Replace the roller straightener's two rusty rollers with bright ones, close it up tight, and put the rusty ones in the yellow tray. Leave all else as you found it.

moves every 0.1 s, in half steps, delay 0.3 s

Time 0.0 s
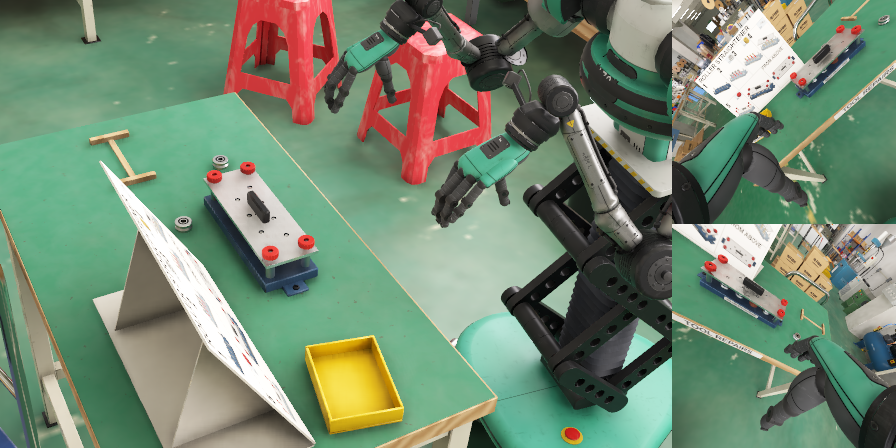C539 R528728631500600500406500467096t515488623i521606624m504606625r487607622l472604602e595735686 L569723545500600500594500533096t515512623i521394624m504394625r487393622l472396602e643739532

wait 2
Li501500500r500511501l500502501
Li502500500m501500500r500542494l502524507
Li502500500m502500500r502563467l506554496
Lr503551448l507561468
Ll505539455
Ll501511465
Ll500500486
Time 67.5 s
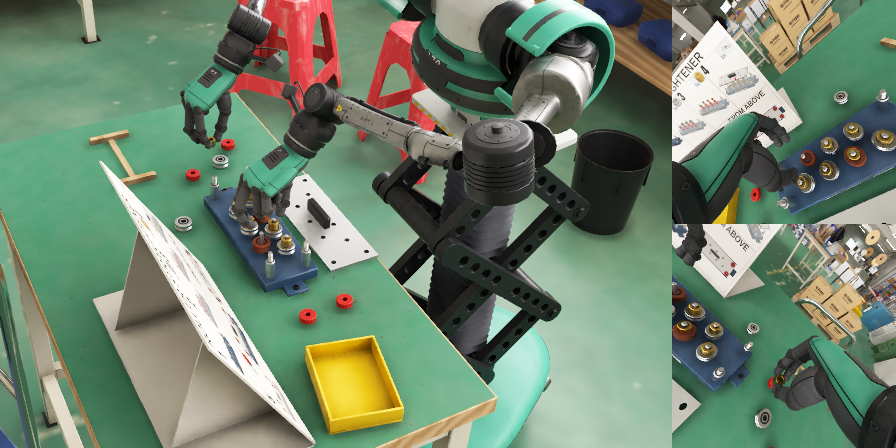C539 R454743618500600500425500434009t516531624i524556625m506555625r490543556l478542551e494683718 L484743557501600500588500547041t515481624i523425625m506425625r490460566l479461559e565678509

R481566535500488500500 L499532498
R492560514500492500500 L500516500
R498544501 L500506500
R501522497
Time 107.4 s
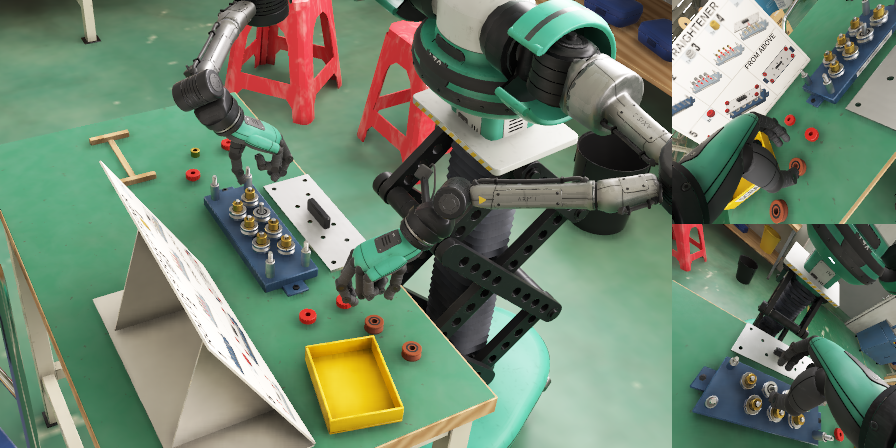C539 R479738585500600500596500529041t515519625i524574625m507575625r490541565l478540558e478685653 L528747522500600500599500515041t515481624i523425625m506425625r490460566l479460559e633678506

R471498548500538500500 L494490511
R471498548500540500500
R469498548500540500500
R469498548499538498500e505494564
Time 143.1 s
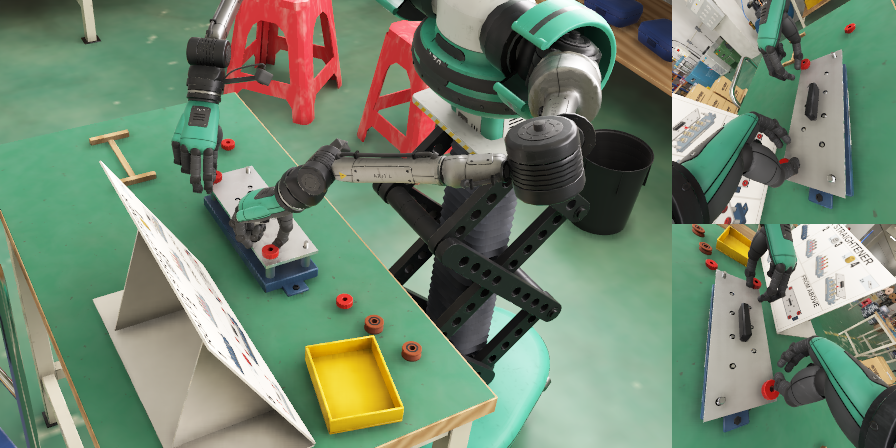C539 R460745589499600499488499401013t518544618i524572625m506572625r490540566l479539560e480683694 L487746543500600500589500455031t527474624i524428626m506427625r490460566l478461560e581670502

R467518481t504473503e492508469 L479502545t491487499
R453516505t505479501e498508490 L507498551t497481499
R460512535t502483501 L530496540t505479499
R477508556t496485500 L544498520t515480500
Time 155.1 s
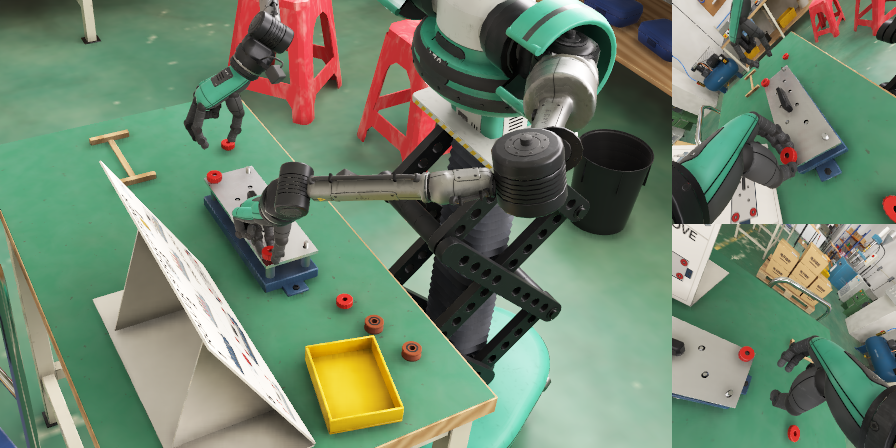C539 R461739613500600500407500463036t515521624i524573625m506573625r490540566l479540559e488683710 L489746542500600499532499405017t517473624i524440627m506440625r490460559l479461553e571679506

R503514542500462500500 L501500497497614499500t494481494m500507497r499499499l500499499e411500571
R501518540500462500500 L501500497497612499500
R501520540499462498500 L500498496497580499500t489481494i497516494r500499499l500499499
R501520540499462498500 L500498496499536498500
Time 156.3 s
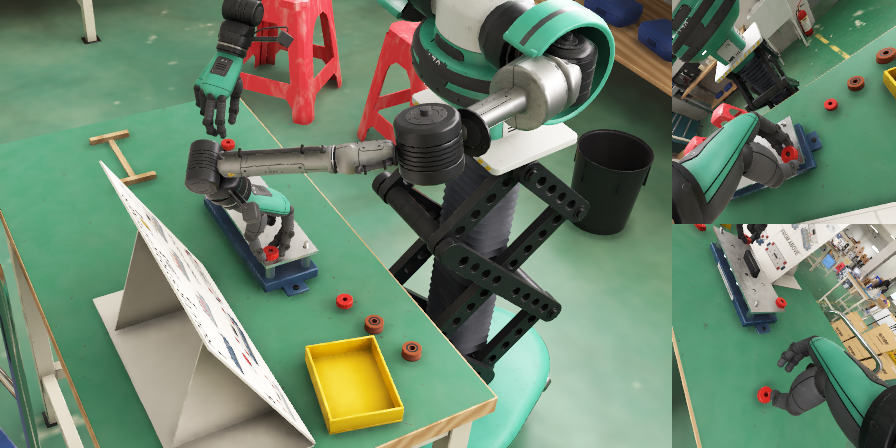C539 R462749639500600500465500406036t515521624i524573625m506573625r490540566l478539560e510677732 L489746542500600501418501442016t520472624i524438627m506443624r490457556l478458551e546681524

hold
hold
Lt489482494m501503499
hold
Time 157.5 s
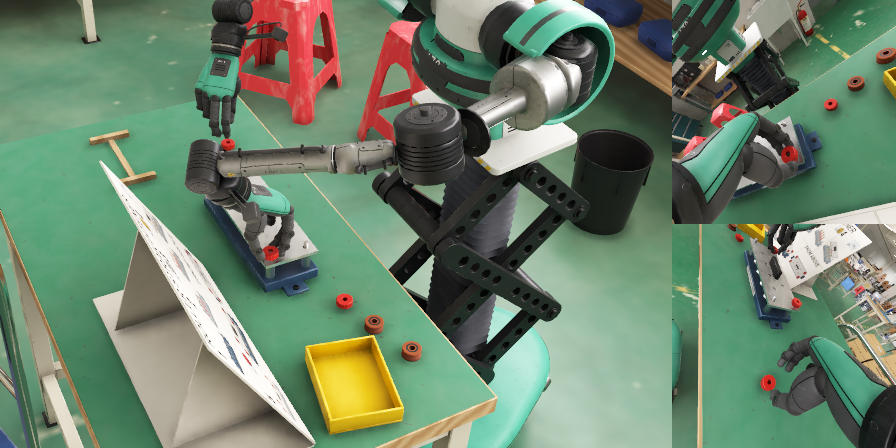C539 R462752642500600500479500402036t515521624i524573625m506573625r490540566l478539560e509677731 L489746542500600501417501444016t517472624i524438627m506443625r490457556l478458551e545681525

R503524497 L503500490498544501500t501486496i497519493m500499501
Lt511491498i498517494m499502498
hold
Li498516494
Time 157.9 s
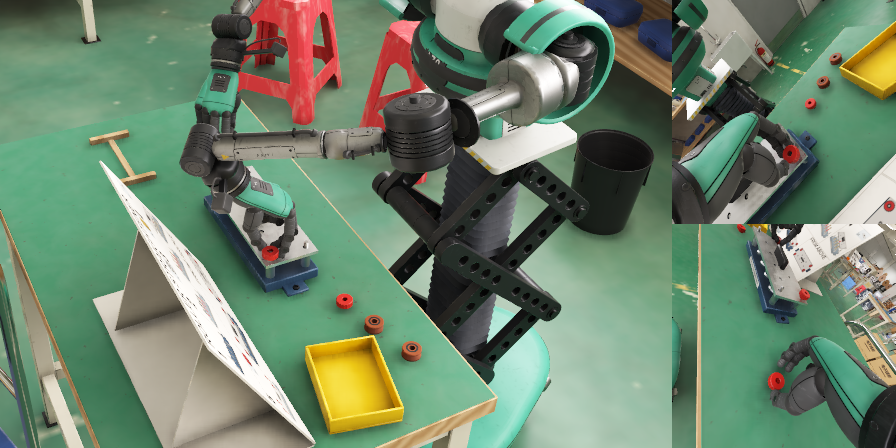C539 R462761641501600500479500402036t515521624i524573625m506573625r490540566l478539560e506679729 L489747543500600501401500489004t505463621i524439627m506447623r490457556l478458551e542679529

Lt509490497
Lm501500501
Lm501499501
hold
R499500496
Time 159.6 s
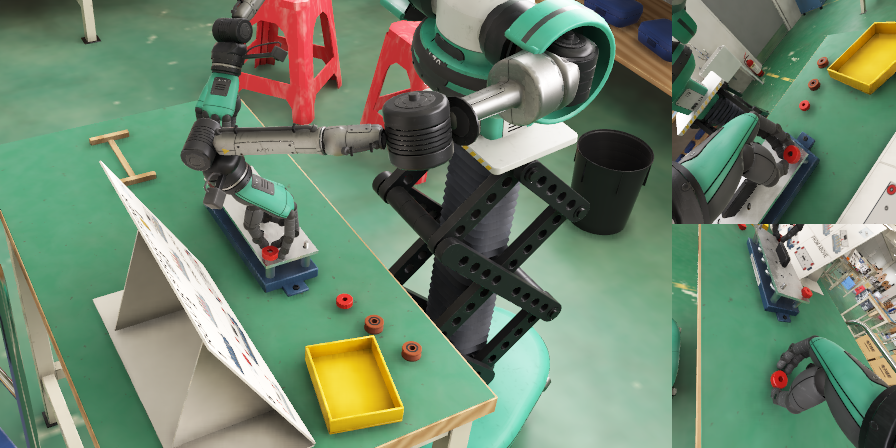C539 R462761641500600500479500402028t515525624i524568625m506568625r490540566l478539560e506679729 L489746543500600501400500492008t505465621i526437627m506447623r490457556l478458551e542679529

Rt500499500i500499500m501500500 L505456485498486501500t506514502i499488498m501480502r500501503l500501503e508474486
R500498500t501507498i499498499m500497498l500501499 L510456488498476501500t506510502i498491499m501480501r500502507l501502505
Rt502515496i499495499m500494497r500500497l501500497 L516472496500468500500t504504501i499498500m500493501l500501504
Rt502521493i499492497m499491496l501501497 L518486497500462500500t503500501i499502501m500501501r500500504
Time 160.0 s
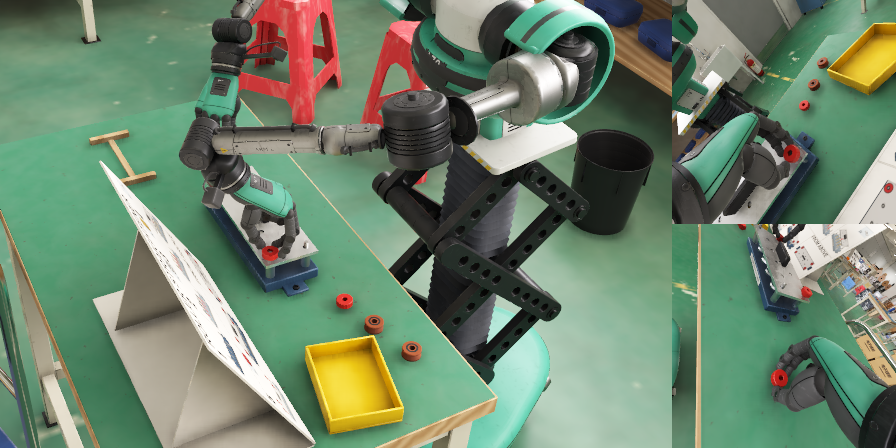C539 R462761641500600500479500402021t515527625i524565625m506563626r490540566l478539560e506679729 L489743541500600500401500489023t508472623i525431626m506437624r490458558l478459552e543676528

R500498500500496500500t502519494r500500497 L520494497500460500500i500503500r500500502l500500502
R502488499500486500500i498490497m500490496r500500497l501500497 L521500492500462500500m500502500r500500502
R502478499500476500500m500491497l500500498 L520500490500462500500l501500502e531498469
R502472499500472500500i498489497r500500497l500500498 L519500493502462499500e532496471
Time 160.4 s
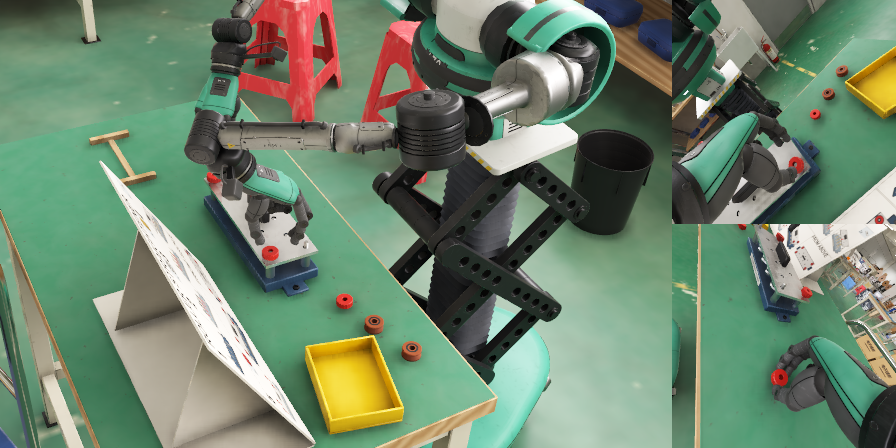C539 R462761641500600500480500402018t515531624i524565625m506562625r490540563l479539557e506679729 L493738540500600500406500466037t514479624i524426626m507426625r490459564l478460557e548675522

R502470499500470500500t501517495m500492497r500500497l500500498 L519500495502462499500r500501501e538498470
R501472497500470500500 L519500495500462500500l500500501
R502474495500470500500r500501497l500501498 L519498493500462500500
R503478492500468500500 L517500494502462499500
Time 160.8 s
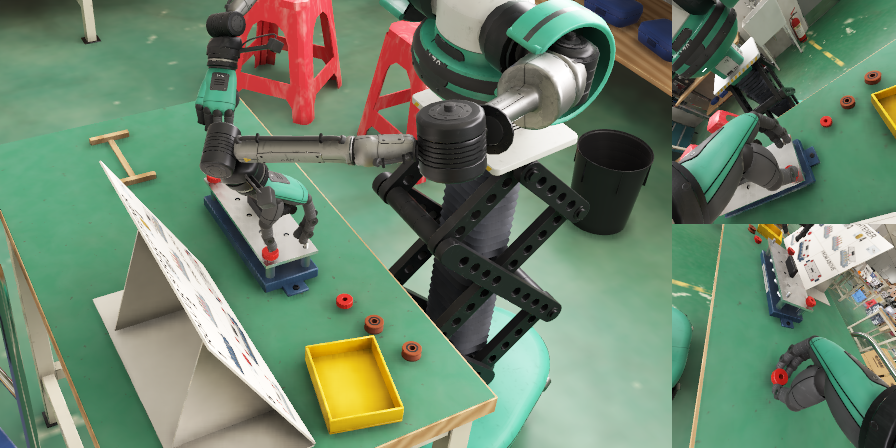C539 R462757641500600500497500400017t516531624i524565625m506561625r490540560l479540554e505679729 L497738538500600500419500441036t515479625i524428625m507428625r490459565l479460559e555675515

R504478488500468500500 L516500492500462500500
R502480484502470499500 L518502491500460500500
R505480479502470499500r499501499l500501499 L519500493501460502500e548496473
R505480474500470500500e471500475 L519500493501462502500e546494476
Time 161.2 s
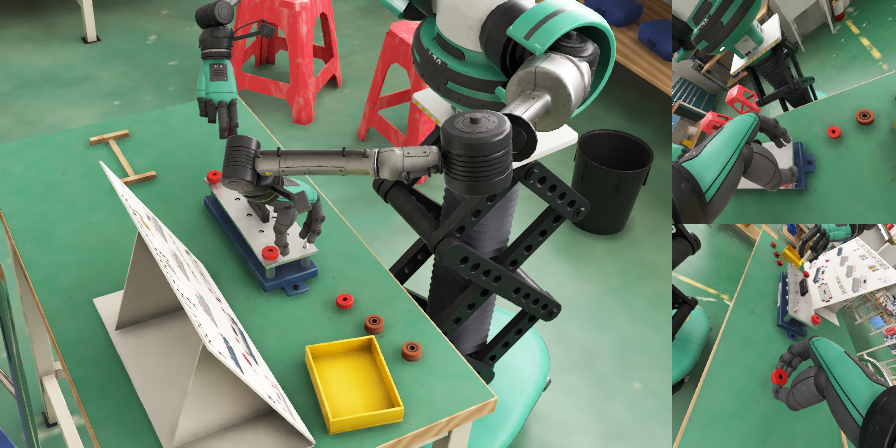C539 R463752640500600500520500402018t515530624i524565625m506561625r490541557l478541552e502680726 L500738537500600500440500420036t515479625i524428625m507428625r490460566l479460559e563675509

R508480471500470500500 L519500493502462499500e543496479
R507484469500470500500r500502499 L517500494502462499500
R511488468500470500500 L517500494500462500500
R513488467500470500500 L519504495500462500500
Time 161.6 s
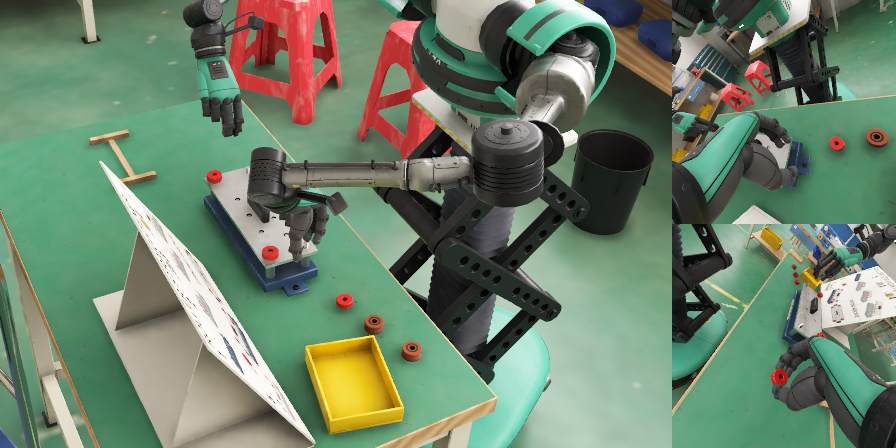C539 R463747635500600500541500409018t515530624i524565625m506561625r490542556l478541551e496680721 L504738535500600500465500406036t515479625i524428625m507428625r490460566l479460560e573675504

R515486466502470499500 L519504495500462500500
R515484466502470499500 L517506494501462502500
R513480467500470500500 L514508492501462502500
R510480466500470500500 L512510493500462500500
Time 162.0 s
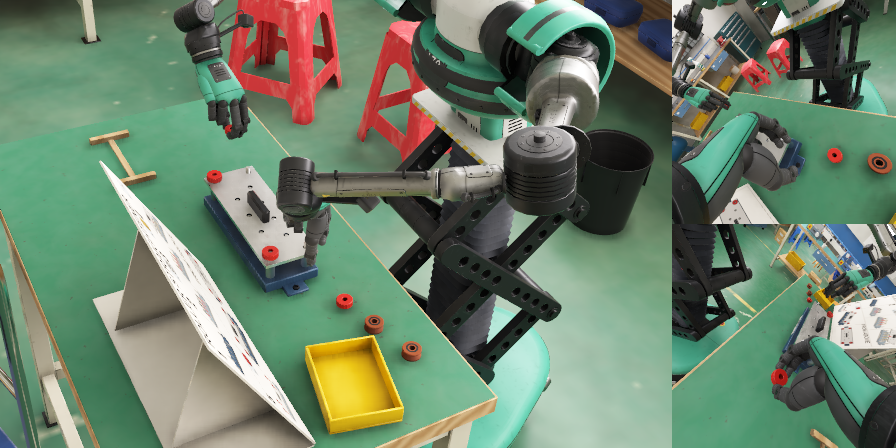C539 R466745628500600500561500421018t515530624i524565625m506561625r490543556l478542551e490681714 L508739534500600500493500400036t515479625i524428625m507428625r490460566l479460560e584675501

R510482464500470500500 L513510495500462500500e541496495
R512486463500470500500 L514512497500462500500e544494496
R512488465500470500500 L513512495500462500500
R513492467500470500500 L515512494501462502500
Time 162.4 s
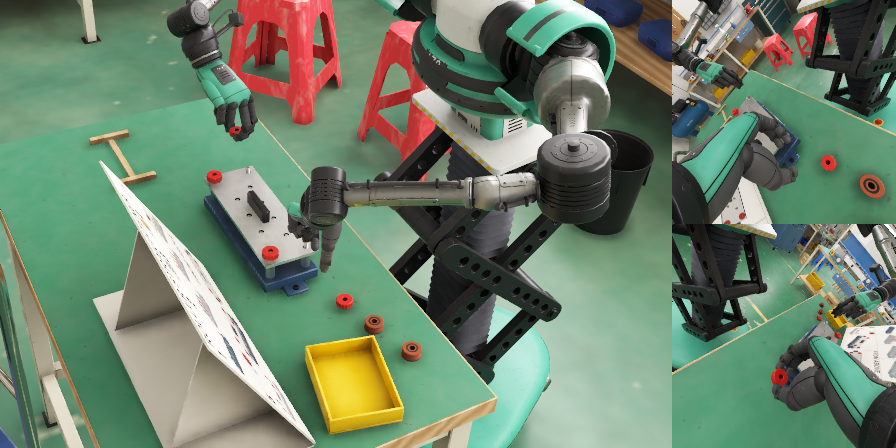C539 R469741621500600500577500436018t515530624i524565625m506561625r490543556l478542551e485682705 L511741533500600500521500402036t515479625i524428625m507428625r490460566l479460560e594675499

R513494467500468500500 L515512494501462502500
R512494465500468500500 L513512495500462500500
R512496465500470500500e482496447 L513514495500462500500
R512500463500470500500 L513514495500462500500
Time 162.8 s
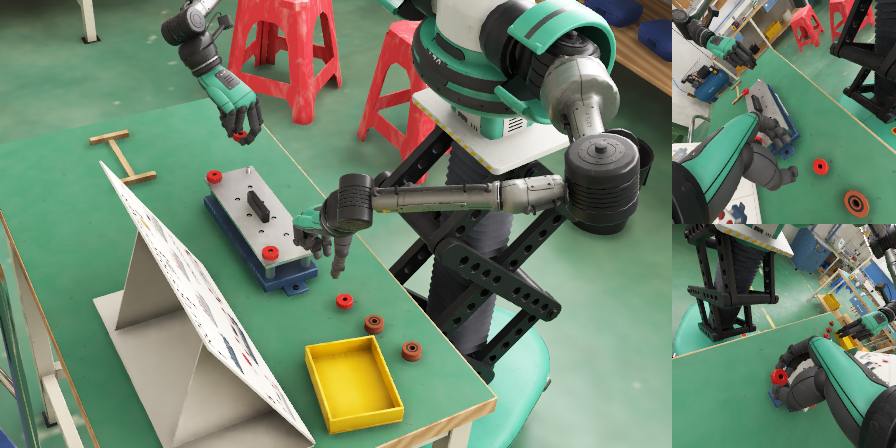C539 R471739613500600500589500455018t515530624i524565625m506561625r490543556l478542551e480683695 L514744532500600500548500412036t515479625i524428625m507428625r490460566l479460560e604675499

R512502465500470500500 L516514496500462500500
R512502463500472500500 L516512496500462500500
R511508468500476500500 L515512494500462500500
R507514480500484500500 L513512495500462500500
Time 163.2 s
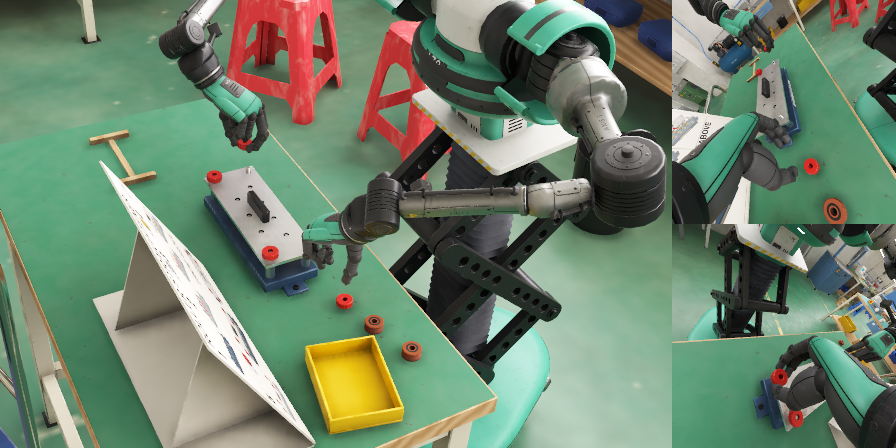C539 R474738606500600500597500477018t515530624i524565625m506561625r490543556l478542551e477683683 L516747531500600500571500429036t515479625i524428625m507428625r490460566l479460560e612676500

R500520494 L512514498500462500500
R498514501 L508512499500462500500
L504510499500464500500
L502506499498478501500
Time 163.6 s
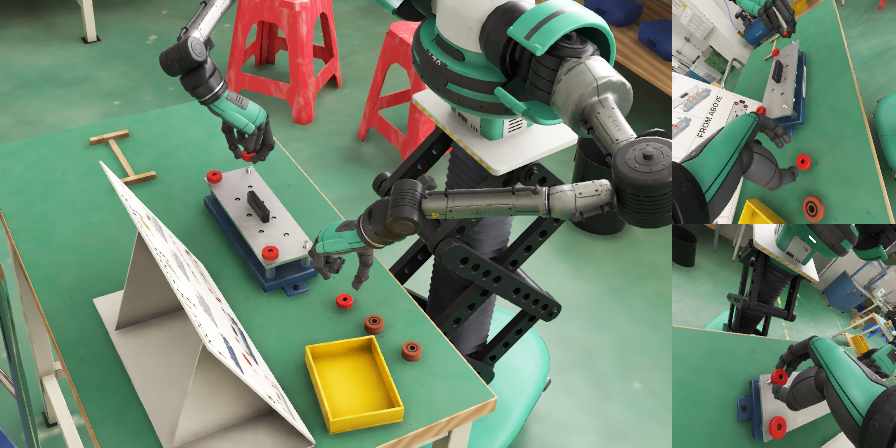C539 R476741600500600500600500492018t515530624i524565625m506561625r490543556l478542551e476684676 L519750530500600500588500452036t515479625i524428625m507428625r490460566l479460560e619677501

Rt500517495m500493498
L500502500
hold
hold
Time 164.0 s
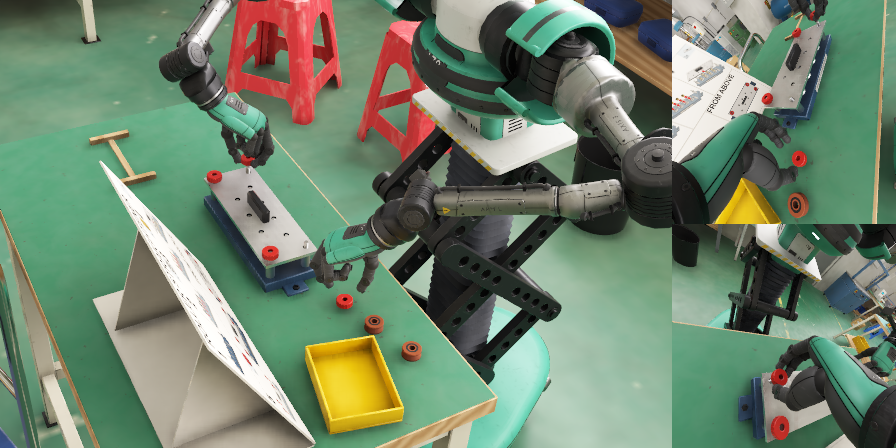C539 R475742600500600500600500492018t515530624i524565625m506561625r490543556l478542551e476685676 L520752529500600500596500471036t515479625i524428625m507428625r490460566l479460560e621678502

hold
hold
hold
R501500504
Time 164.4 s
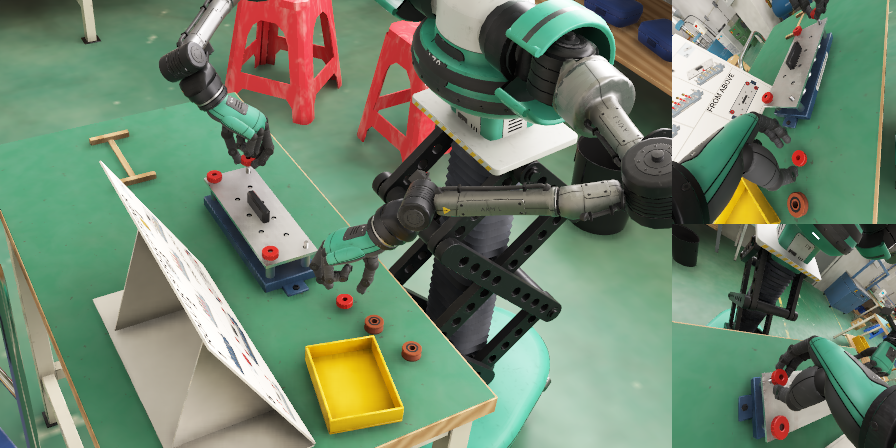C539 R475742600500600500600500492018t514531624i524565625m506562626r490543556l478542551e476685676 L520752529500600499596500471036t515479625i524428625m507428625r490460566l479460560e620678501

Rt503517495m500492496
hold
hold
L498522501
L498544501e481500495
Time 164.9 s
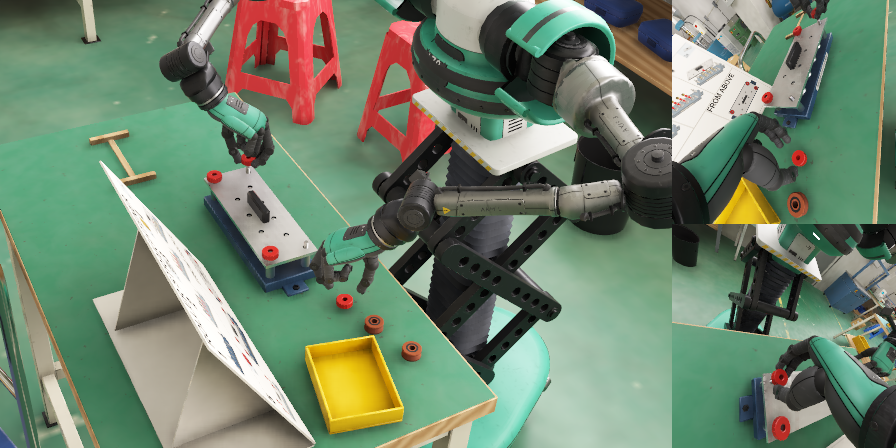C539 R475742601500600500600500492018t514531624i524565625m506561625r490543556l478542551e476685676 L520752529500600499596500471036t515479625i524428625m507428625r490460566l479460560e620678501

L498548501
L498534501
L501520502
hold
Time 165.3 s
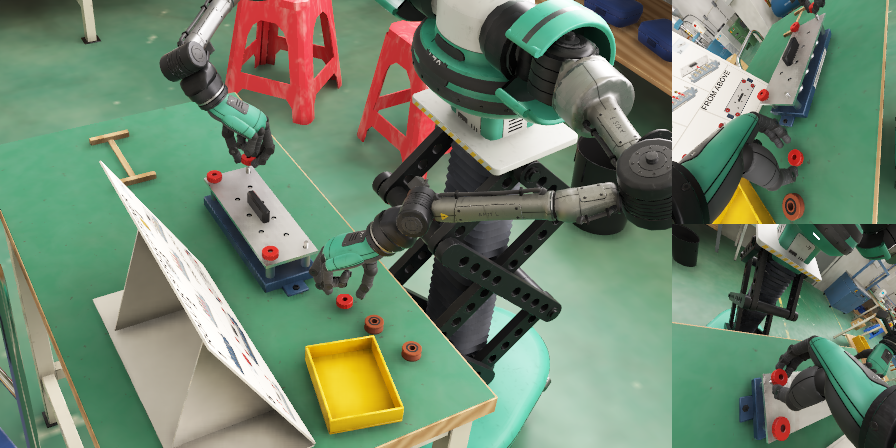C539 R475742601500600500600500492018t515530624i524565625m506561625r490543556l478542551e476685676 L520758529500600500596500471036t515479625i524428625m507428625r490460566l479460560e617678501

hold
hold
L503500503t500494500i500505500m500505500
R499500503 L504500505
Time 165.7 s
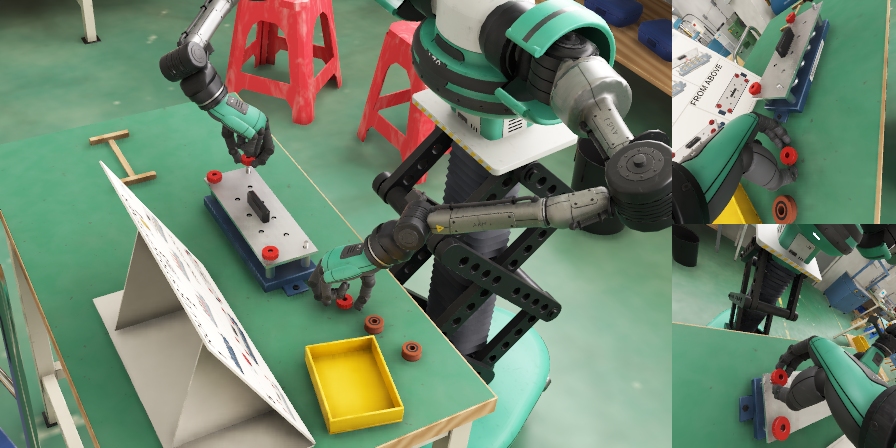C539 R475742601500600500600500492018t515530624i524565625m506561625r490543556l478542551e476685676 L520761530500600500596500471036t515479625i524428625m507428625r490460566l479460560e616678500

L503500503m500505500
R499502503 Lt500495500i500505500m500505500
R501508502 Lt500495500m500505500
R500512500 L500498500t500495500i500505500m500505500
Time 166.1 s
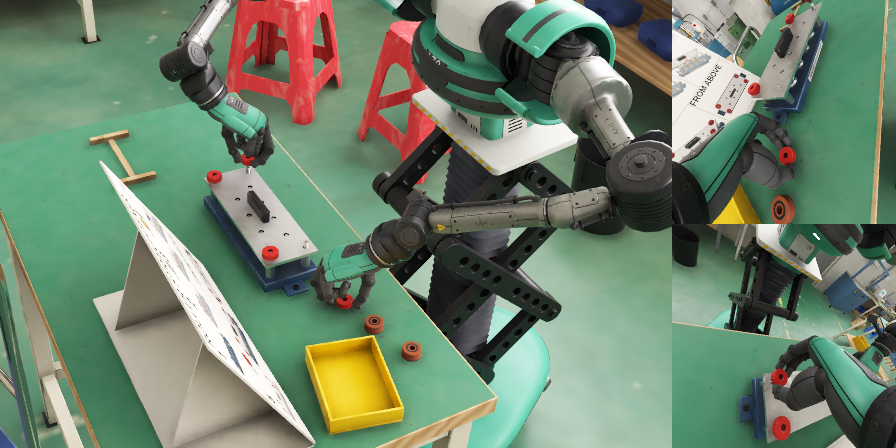C539 R475742601500600500600500492018t515530624i524565625m506561625r490543556l478542551e476685677 L520761530500600499596500471026t515473625i524433625m506432625r490460566l479460560e617678501

R500512500 Lt500499500i499500500m500501500
R500510500500508500500 L501500502t501491497i499503499m500504498r500500499l500500499
R500512500500546500500e505498541 Lt502483495i499506498m499507497r500500497l500500497
R500510500500586500500t502518494m500494498e513496579 Lt502479493i499510497m499510496l501500497
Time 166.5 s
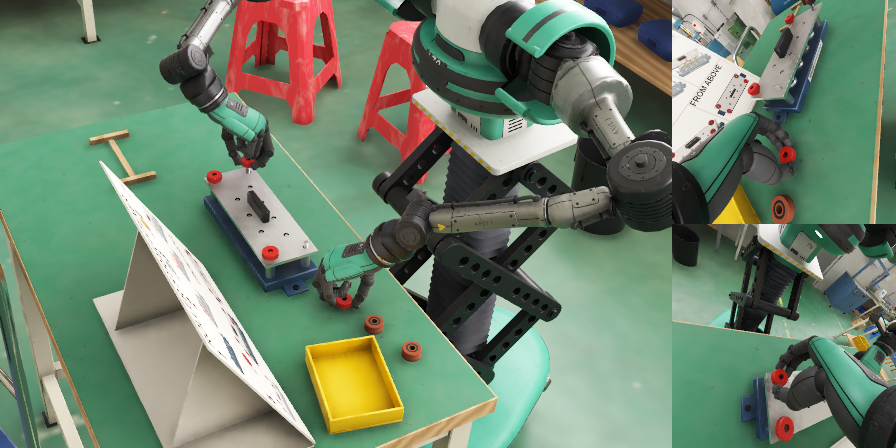C539 R475744601500600500600500492017t515530624i524564625m506561625r490543556l478542551e476685677 L520761530500600499596500471021t515472625i524436626m507435626r490460566l479460560e617678501

R499510503500608500500e523496598 L498498501500498500500r500500497
R498510505500612500500e529492598 L498496501500496500500t501484495r500500497l501499498
R498510505500612500500e533486590 L498488501500486500500t500487496i498508498m500508497l500500498
R498510505500608500500 L500478500502472499500r500500497l500500498
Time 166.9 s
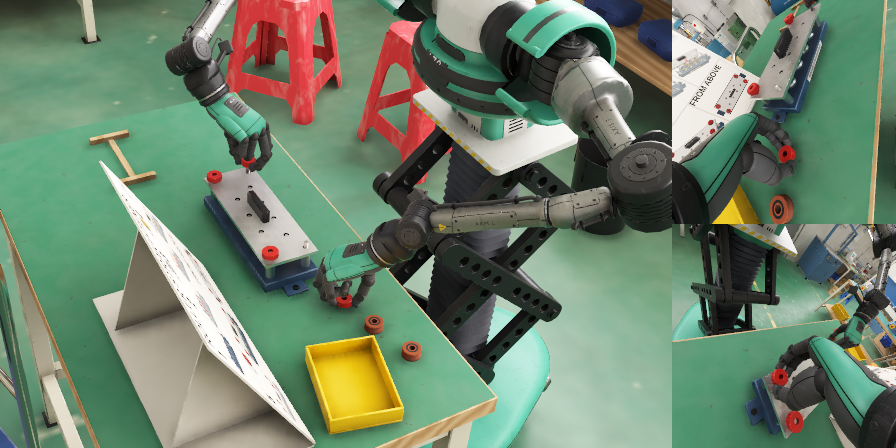C539 R475744601500600500582500443017t514531624i524564625m506561624r490543556l478542551e479684690 L520761530500600500596500471018t515469624i524436625m506436625r490460563l479460557e617679501

R500510504498598501500 L498472501500468500500r500500497l500500498
R501510504498590501500 L498474501500470500500t501486496l500499498
R501508504500576500500 L496476501500470500500t501483495i499509497m500509496r500499498l500499498
R501508502499544498500 L495474504500466500500t501485496i499508498m500508497r500499498l500499498
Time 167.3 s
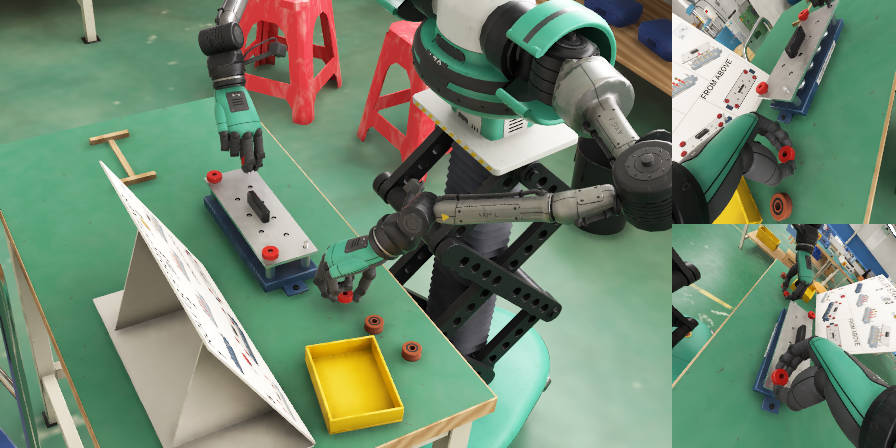C539 R475744602500600501520501402017t514531624i524565625m506561625r490543556l478542551e485681705 L521757530500600500599500487018t515470624i524436625m506436625r490460560l479460554e619678501

Re505510507 L493468505500462500500t501486496
L492466507500462500500t501484495m500508497r500499499l500499499
Rt505518495i497489497 L489466511500462500500t501482494i498509497m500509496
L488468513499462498500t501480494i498510497m500510496r499498499
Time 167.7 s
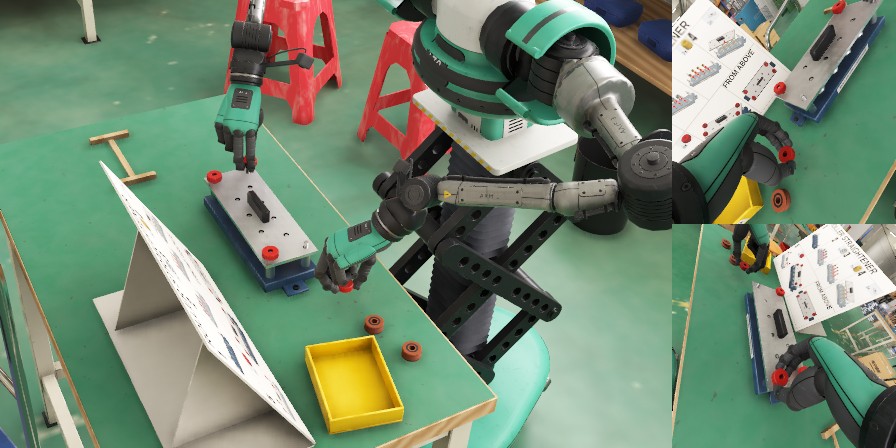C539 R476744602500600500485500401017t514531624i524564625m506561625r490543556l478542551e487681709 L520752531500600500599500512018t515470624i524437625m506436625r490459557l478459552e619678501

L483466513499462498500
L480466516500462500500
L480470521500462500500e435486493
L479474523499462498500
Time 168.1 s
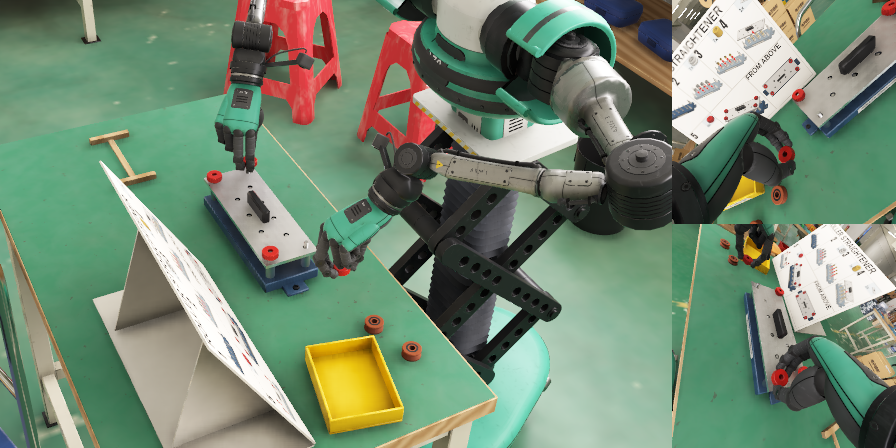C539 R476744602500600500485500401017t514530624i523564625m506561625r490543556l478542551e487681709 L517744534500600500592500539018t515470624i524437625m506436625r490458556l478458551e612677500

L476480526499462498500
L472488528500462500500
L472494528500462500500
L472496532500462500500
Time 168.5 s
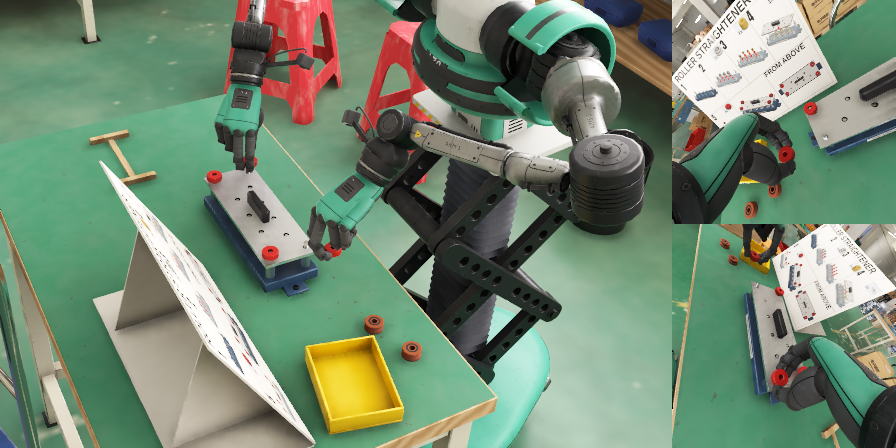C539 R476744602500600500485500401017t515530624i523564625m506560624r490543556l478542551e487682709 L513739538500600500577500564018t515469624i524437625m506436625r490458556l478458551e597675499

L472500534499462498500
L471504535499462498500
L473508530500468500500
L483522517500480500500
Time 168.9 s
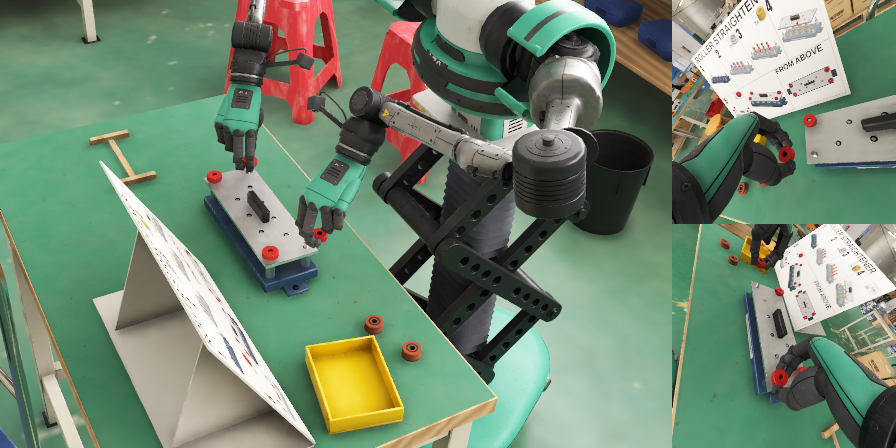C539 R476744602500600500485500401017t515530624i523564625m506560624r490543556l478542551e487682709 L507738545500600500556500583018t515469624i524437625m506436625r490458556l478458551e578676503

L491528505e482506509
L497520499t500485495i499508497m500508497
Lt500487496i499507498m500507498
Rt503519494i499489497m500495499
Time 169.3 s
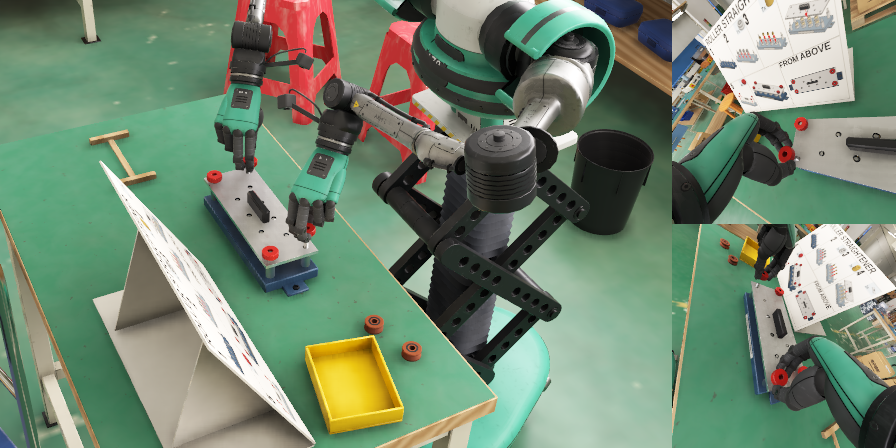C539 R476744602500600499485500401017t515530624i523564625m506560624r490543556l478542551e487682709 L503742549500600500542500591018t515469624i524437625m506436625r490458556l478458551e567678507

hold
hold
L501500502
L501500504
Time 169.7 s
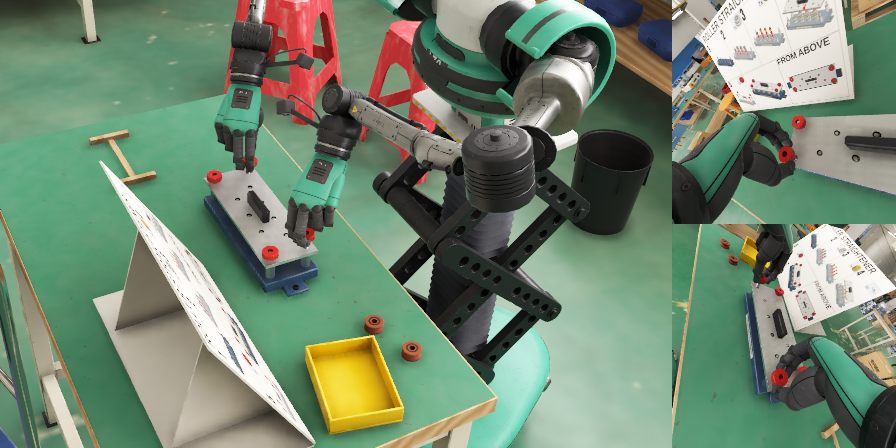C539 R476744602500600499485499401017t515530624i524564625m506560625r490543556l478542551e487682709 L503743549500600500542500591018t514470624i524437625m506436626r490458556l478458551e567678507

L501502502
L498504501
L497508499
L500510500
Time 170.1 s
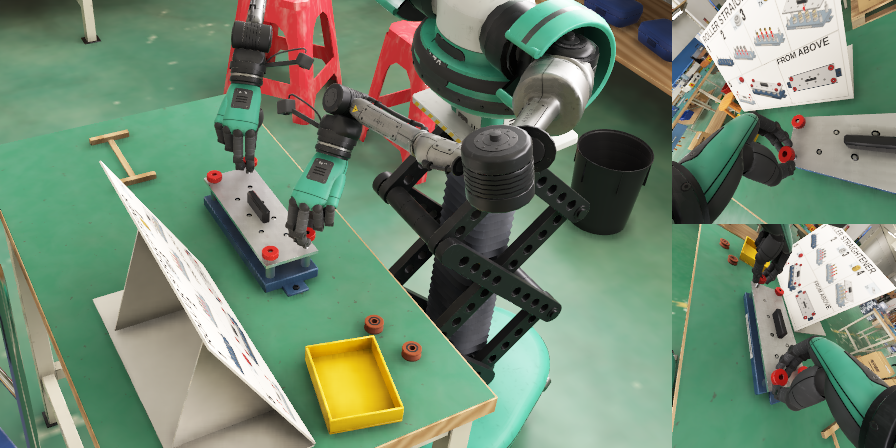C539 R476744602500600499485499401017t515530624i524564625m506560625r490543556l478542551e487682709 L503743549500600500542500591018t514470624i524437625m506436626r490458556l478458551e567678507

L499510498
L499510498500508500500
L500508500500546500500
L501504502500586500500
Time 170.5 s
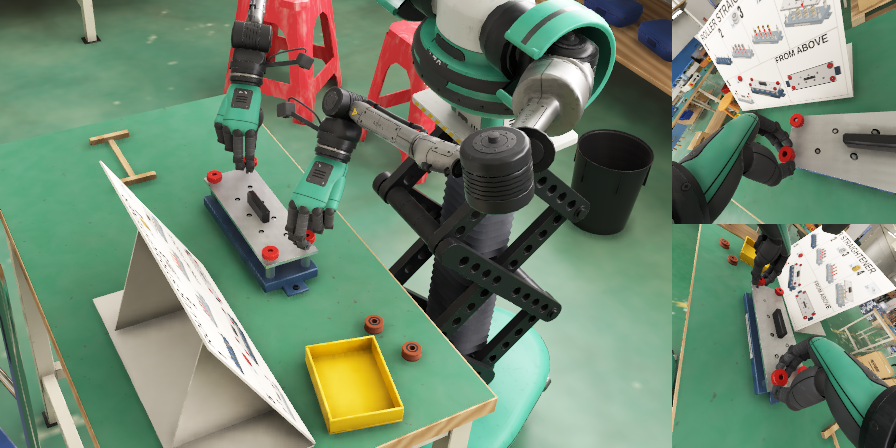C539 R476744602500600499485499401017t515530624i524564625m506560625r490543556l478542551e487681709 L503744549500600500542500591018t514470624i524437625m506436626r490458556l478458551e567679507

L502500499500606500500t501485495i499508497m500508496e601478461
L504502499502612499500t501483494i498509497m500509496
L504502500502610499500t501481494i498510497m500510496e598480477
L504500500502606499500
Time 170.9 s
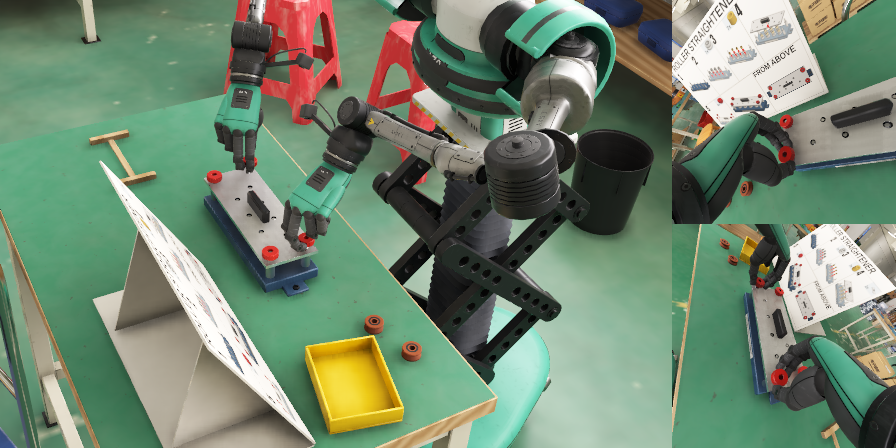C539 R476744602500600499485499401017t515530624i524564625m506560625r490543556l478542551e487681709 L503745549500600499582500558018t515470624i524437625m506436625r490458556l478458551e580677502

L504500499503594501500t500482494e547476495
L502500499503580501500
L502500499503570501500
L501500497503548501500
